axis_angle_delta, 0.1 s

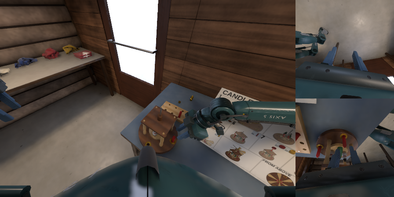R 335 -151 114, 5 44 -89, -100 9 -1, 30. L 327 469 285, 0 -1 -100, 89 45 0, 51. Base. Head 0 43. Camera 112 0 549, 73 0 -69, 0 -100 0

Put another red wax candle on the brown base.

right position: 0.5 -0.8 4.3; rotation: -0.16 0.05 0.99 9.6
left position: 0.0 0.0 0.0
base: 0.0 0.0 0.0
head: 0.1 0.0
